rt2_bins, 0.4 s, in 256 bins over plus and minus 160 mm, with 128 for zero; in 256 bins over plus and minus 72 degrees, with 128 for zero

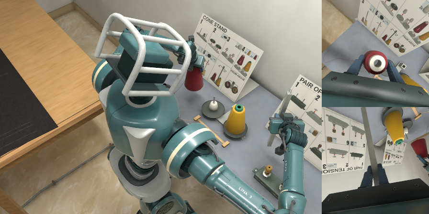R 469 -257 294, 60 59 -54, -71 71 -1, 16. L 436 192 250, 41 21 -89, 48 -87 1, 63. Base. Camera -283 -577 1271, 35 52 -78, 79 -61 -6

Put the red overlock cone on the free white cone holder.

0 128 128 128 128 128 128 238 143 65 136 128 128 128 150 128 128 128
